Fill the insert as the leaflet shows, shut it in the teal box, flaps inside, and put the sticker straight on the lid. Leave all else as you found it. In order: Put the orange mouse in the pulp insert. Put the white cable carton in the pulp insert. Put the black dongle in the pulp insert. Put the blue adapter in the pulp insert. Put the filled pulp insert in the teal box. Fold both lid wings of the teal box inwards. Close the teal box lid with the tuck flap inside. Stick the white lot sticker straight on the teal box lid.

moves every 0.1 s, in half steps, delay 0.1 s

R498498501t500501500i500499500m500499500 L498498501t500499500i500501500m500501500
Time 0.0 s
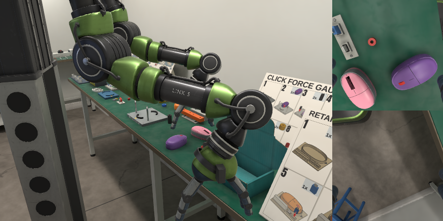C520 R521597368500600500599500513126t500425646i512574647m488574647e462518405 L521597486500600500401500486126t500575645i512426647m488426647e460515513

R499500510499506496500t500503501i500498501m500498501 L499498512500504494500t500491500i500509500m500509500
R500502525499516489500t500508503i500494502m500494502 L501496529498510485500t500488500i500512500m500512500
R502502548497532479500t500503501i500497501m500497501 L502488556497520472500t500489500i500511500m500511500
R506500572496548470500t500507503i500494502m500494502 L505478584496528462500t500489500i500511500m500511500
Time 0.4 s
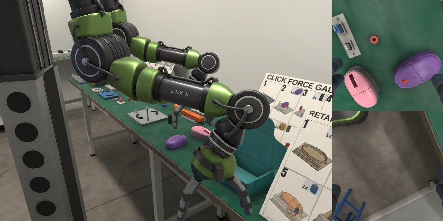C520 R521598370503600499600497508123t500430647i512570648m488570648e461518406 L521597488505600499401505489112t500565646i512436647m488436647e458516514

R508494593497562464500t500511503i500492502m500492502 L508464612493538455500t500489500i500511500m500511500
R511484606499574465500t500498499i500501499m500501499 L510448635494546451500t500489500i500511500m500511500
R515474616504582468500t500500499i500500499m500500499 L510432648496552453500t500489500i500511500m500511500
R518466621507586475500t500490496i500507497m500507497 L510420656501556459500t500489500i500511500m500511500
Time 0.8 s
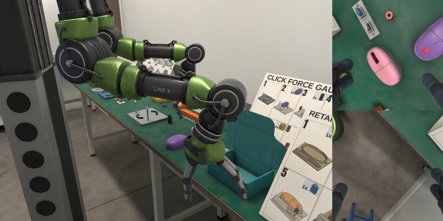C520 R524597384521597492594478474114t500435649i512566649m488566649e450520412 L524591506528595491405529510086t500552646i512449647m488449647e442519521

R517458624511588482500 L510412658502556468500t500489500i500511500m500511500
R516452628513588489500 L508408657503556474500t500489500i500511500m500511500
R514446632516588494500 L508406655502556478500t500489500i500512500m500512500
R514442634519588499500 L508404655503556480500t500488500i500512500m500512500
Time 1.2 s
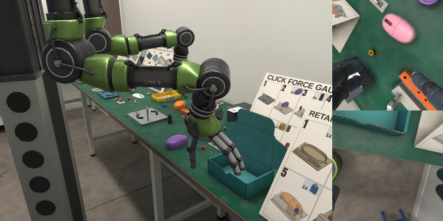C520 R527590404525596484567471432126t500427646i512571647m488571647e441520414 L526577531541589478420546538060t500539646i512462647m488462647e433520523

R512438634520588503500 L506402655503554482500t500488500i500512500m500512500
R512434634521590506500 L506402655504554485500t500498499i500502499m500502499
R514432634523588506500 L505402652504554486500t500490497i500508498m500508498
R518430635523588506500 L507398651503552488500t500495500i500505500m500505500
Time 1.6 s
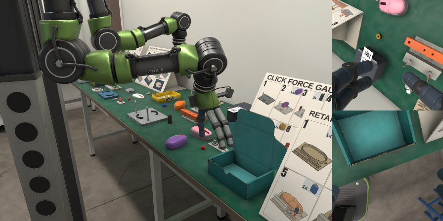C520 R530580426515597483525479405126t500427646i512571646m488571646e439520413 L528561556541585466440553560039t500529645i512472646m488472646e438520526

R520428634523588506500 L507398647503550490500t500492498i500506499m500506499
R521428632523588506500 L508398643500550494500t500484495i500513497m500513497
R518432625523584506500 L505406628499546496500t500497500i500503500m500503500
R515438614522576504500 L502414608499540498500t500492498i500507499m500507499
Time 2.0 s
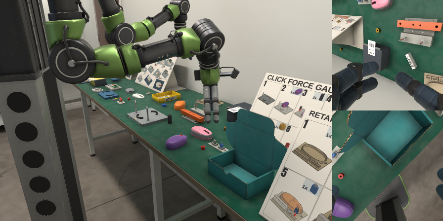C520 R533569447504599489477491403126t500427646i512571646m488571646e443520412 L530545580534582455463556574015t500515642i512483645m488483645e452516538

R510452594520562503500 L499432582498530499500t500509503i500494502m500494502
R508462570515548500500 L499448560498522501500
R503476544510530501500 L499466535
R501486521506516500500 L500480516500506500500
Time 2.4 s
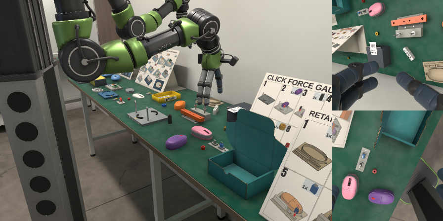C520 R535561463500600498445498416126t500427646i512571646m488571646e447520414 L530534594526582448476557578025t500521645i512479646m488479646e461510552

hold
hold
hold
hold
hold
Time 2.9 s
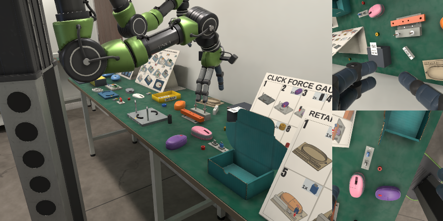C520 R536560465500600500441500419126t500427646i512571646m488571646e448520414 L530533595525582448478557579028t500523645i512478646m488478646e463509554

hold
R497500495 L497498495
hold
hold
R497498497 L497496497
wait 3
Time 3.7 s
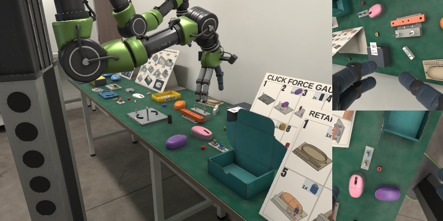C520 R535560465500600500441500419126t500427646i512571646m488571646e448520414 L530532595525582448478557579028t500523645i512478646m488478646e463509554

B498505503
B492516511
B485530520
L489502510 B480539527
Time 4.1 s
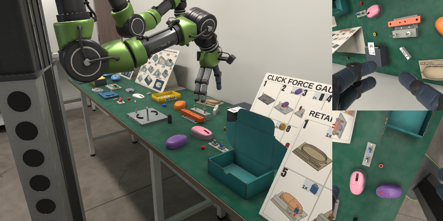C520 R534560470500600501443501418126t500427646i512571646m488571646e446520417 L526532599526582449476556579028t500523645i512478646m488478646e460509557

B478542529
B480537526
B486526518
B494511508
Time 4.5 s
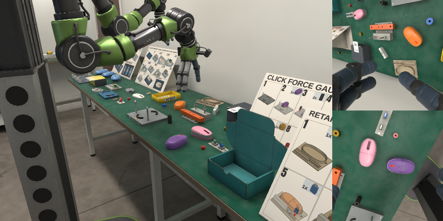C520 R519559498501600499450500413126t500427646i512571646m488571646e439520435 L500533627531581450470558576028t500523645i512478646m488478646e441509575

B500502501
B502499500
B502500501
B502502502
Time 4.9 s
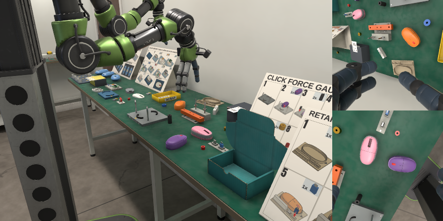C520 R521560496500600501451501413126t500427646i512571646m488571646e438520438 L501532625530582451469557576028t500523645i512478646m488478646e438509578

B502505503
B501506504
B501507504
B503507504
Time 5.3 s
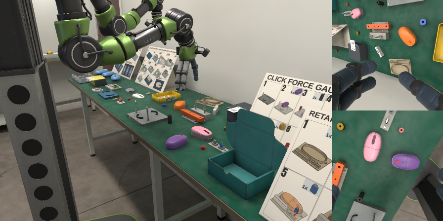C520 R519560501500600500451500413126t500427646i512571646m488571646e438520440 L499533630531582451469557576028t500523645i512478646m488478646e437509581

B504506504
B503506504
B503508505
B504509506
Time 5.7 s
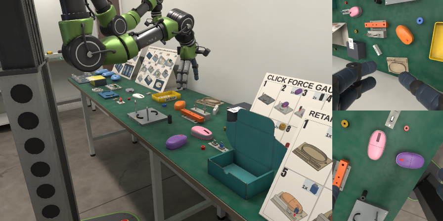C520 R520560505500600500452500412126t500427646i512571646m488571646e440520444 L498533633531582452467557575028t500523645i512478646m488478646e437509584

B504509506
B504509506
B504510506
B504510506
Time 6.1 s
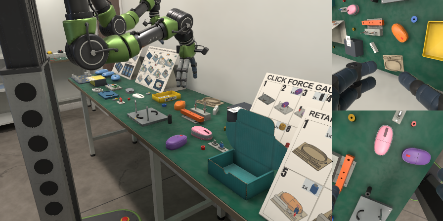C520 R520560513500600500454500411126t500427646i512571646m488571646e441520448 L495533641533582452466557575028t500523645i512478646m488478646e435509589

B504510506
B504509507
B504509507
B504510506
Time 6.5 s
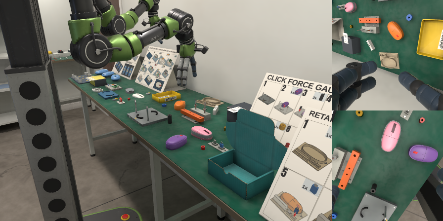C520 R521560519500600500456500410126t500427646i512571646m488571646e443520454 L493533647533582453464557574028t500523645i512478646m488478646e434509594

B504510506
B504509506
B504508506
B504508505
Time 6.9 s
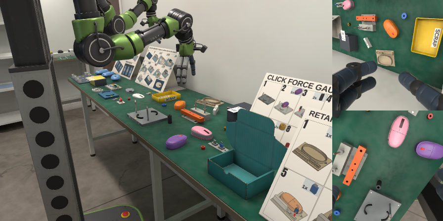C520 R520560526500600500458500409126t500427646i512571646m488571646e444520459 L491533653534582453463557573028t500523645i512478646m488478646e433509599

B504508505
B503507505
B502506505
B502506504
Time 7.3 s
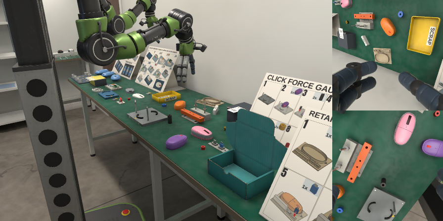C520 R521560531500600500459500409126t500427646i512571646m488571646e445520463 L489533658535582454462557573028t500523645i512478646m488478646e432509603

B503505503
B502504502
B501504502
B501503502
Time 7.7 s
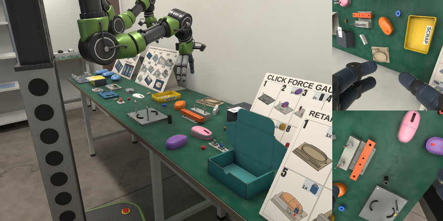C520 R520560535500600500460500408126t500427646i512571646m488571646e446520466 L488533661535582454461557572028t500523645i512478646m488478646e431509606

hold
hold
hold
hold
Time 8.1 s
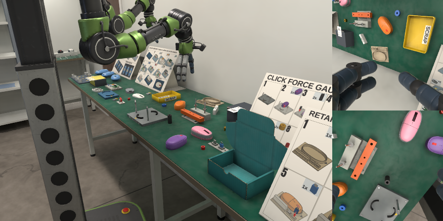C520 R520560536500600500460500408126t500427646i512571646m488571646e446520467 L487533662536582454461557572028t500523645i512478646m488478646e431509607

hold
hold
hold
hold
hold
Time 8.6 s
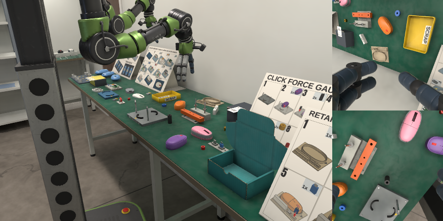C520 R520560535500600500460500408126t500427646i512571646m488571646e446520467 L487533661535582454461557572028t500523645i512478646m488478646e431509607

hold
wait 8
R507498481 L504506485502500499500
R517498461 L510516470504500499500
R530498434 L519530445507498498500
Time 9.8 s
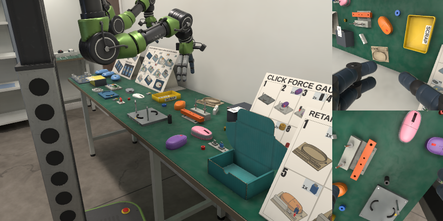C520 R521560534500600500460500408126t500427646i512571646m488571646e446520467 L488533661536582455461557573028t500523645i512478646m488478646e430509607

R541498409 L526540424509498498500
R551498387498498499500 L534546403508496502500
R554500376 L537550392505494505500
R555500380 L539550384504492509500
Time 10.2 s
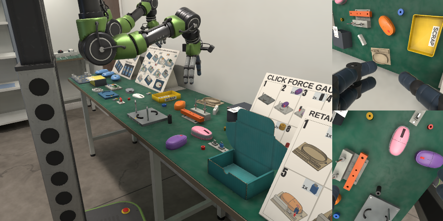C520 R528560520500600500461500408126t500427646i512571646m488571646e444520466 L492540649536584459460554574028t500523645i512478646m488478646e428513597

R550500391 L540546382501492511500
R539500415 L538538390501494513500
R527500437498500501500 L533530401498494514500
R514498462 L523522423497494512500
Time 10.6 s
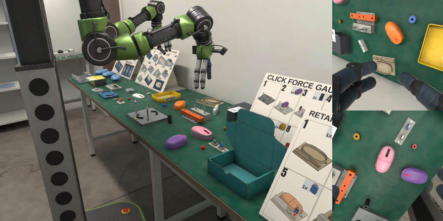C520 R536560503500600500461500408126t500427646i512571646m488571646e446520466 L499548630532586461454550573028t500523645i512478646m488478646e426516587

L515514444497496510500
R500498494498500499500 L507508467
hold
hold
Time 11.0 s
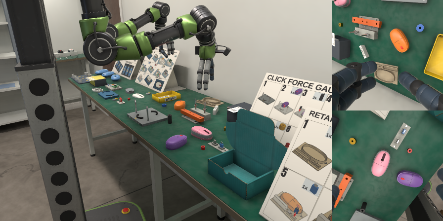C520 R537560499499600499461499408126t500427646i512571646m488571646e447520467 L501550621529588461449548572028t500523645i512478646m488478646e426517583

hold
hold
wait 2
B499507502
B497518506
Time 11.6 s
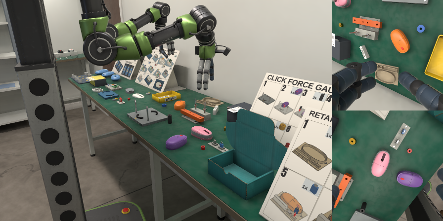C520 R537560499499600499461499408126t500427646i512571646m488571646e447520467 L502550621528588461449548572028t500523645i512478646m488478646e426517583

B495530511
B494541515
B492550517
B491555519
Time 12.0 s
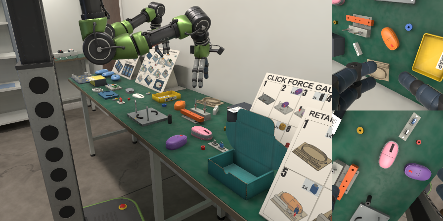C520 R532560513499600499464499407126t500427646i512571646m488571646e442520478 L493550633529588462447548570028t500523645i512478646m488478646e418517594

B491557520
B491556520
B491552519
B492546517
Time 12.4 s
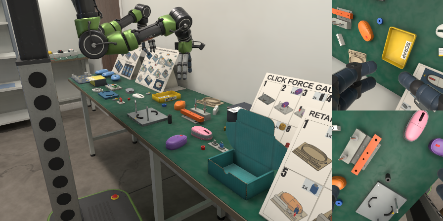C520 R520560540500600498469498405126t500427646i512571646m488571646e432520502 L475550658532588463444548567028t500523645i512478646m488478646e400517616

B494538514
B496527510
B498514505
R504502493 B502507502
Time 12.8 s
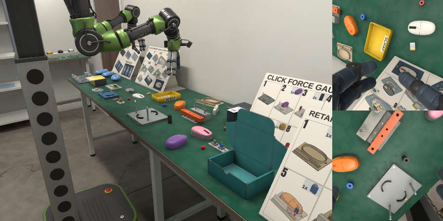C520 R508559564500600498474498404126t500427646i512571646m488571646e424520518 L457550679534587465440549564028t500523645i512478646m488478646e388517631

B511511504
B522522507
B531532510
B535537512
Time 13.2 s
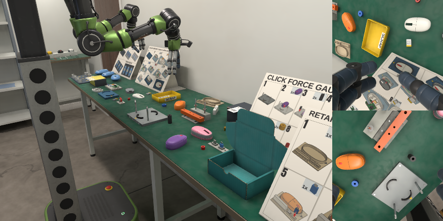C520 R510560569500600500475500403126t500427646i512571646m488571646e426520526 L457549684534588467439547564028t500523645i512478646m488478646e388517639

B535538513
B530533511
B521523507
B510510503
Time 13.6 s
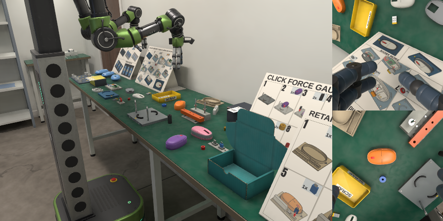C520 R515560600500600498479498402126t500427646i512571646m488571646e432520549 L458551713535587466437549561028t500523645i512478646m488478646e390517660

hold
hold
hold
hold
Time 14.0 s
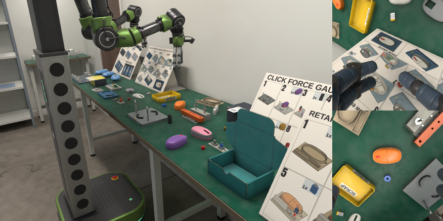C520 R515560600500600499479499402126t500427646i512571646m488571646e432520552 L458550713535588467437548561028t500523645i512478646m488478646e390517662

hold
hold
hold
hold
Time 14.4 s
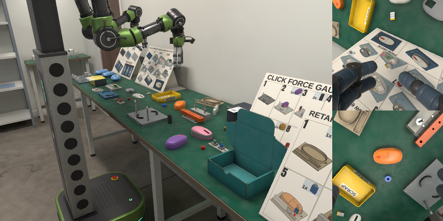C520 R516560602500600498479498402126t500427646i512571646m488571646e433520553 L458551715535588467437548561028t500523645i512478646m488478646e391517663

hold
hold
hold
hold
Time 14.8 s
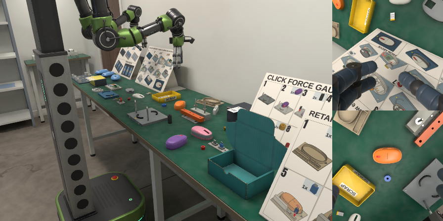C520 R515560601500600499479499402126t500427646i512571646m488571646e433520552 L458550714535588467437548561028t500523645i512478646m488478646e391517663

hold
R498504499 L498504499
R497514497e500516500 L497514497e500516500
R497530497e500532500 L497528497e500532500
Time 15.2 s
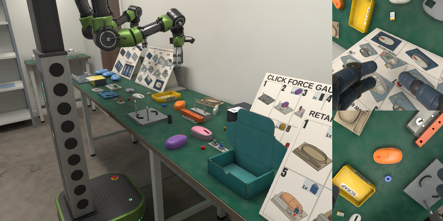C520 R516560602500600499479498402126t500427646i512571646m488571646e433520552 L458550714535588467437548561028t500523645i512478646m488478646e391517663

R497544497e502546501 L497544497e502546501
R499558498e502552501 L498556499e500552500
R500564500e500554500 L500564500e500554500
R500562500e500554500 L500562500e500554500
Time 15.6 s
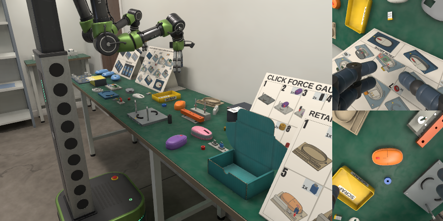C520 R515567601500600499479499402126t500427646i512571646m488571646e433526552 L458557714535588467437548561028t500523645i512478646m488478646e391523663

R498556499e500554500 L499556498e500554500
R497552497e502554501 L497552497e500554500
R497552497e502554501 L497552497e500554500
R499550498e502554501 L499550498e501554502
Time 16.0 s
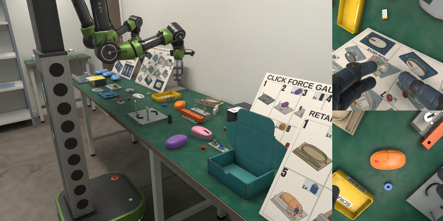C520 R515577602500600499479499402126t500427646i512571646m488571646e433535552 L458567714535588467437548561028t500523645i512478646m488478646e390532663

R498554499e502554501 L498554499e501554502
R500554500e502554501 L500554500e501554502
R500552500e502554501 L498552499e501554502
R498550499e502554501 L498550499e501554502
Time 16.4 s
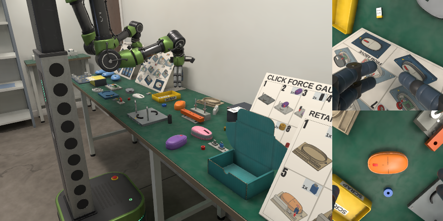C520 R515586602500600499479499402126t500427646i512571646m488571646e433544552 L458576714535588467437548561028t500523645i512478646m488478646e390541663

R499552498e502554501 L499552498e502554501
R499552498e502554501 L499552498e502554501
R499548498e502554501 L499546498e503554503
R498536499e504550501 L498536499e503550503
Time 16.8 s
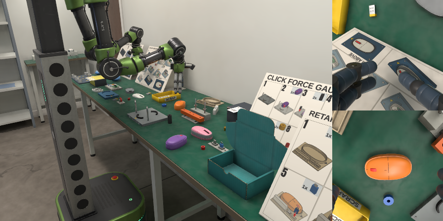C520 R515594602500600499479499402126t500427646i512571646m488571646e433553552 L458585714535588467437548561028t500523645i512478646m488478646e390550663

R498520499
hold
hold
hold
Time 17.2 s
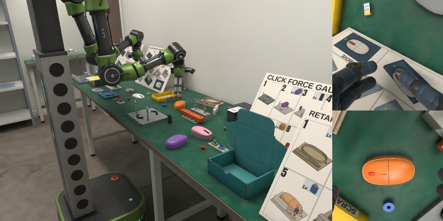C520 R515599602500600499479499402126t500427646i512571646m488571646e433559552 L458589714535588467437548561028t500523645i512478646m488478646e391556663

R497514497500502500500
R497528497502504501500
R495546497502506501500
R493556496502508501500
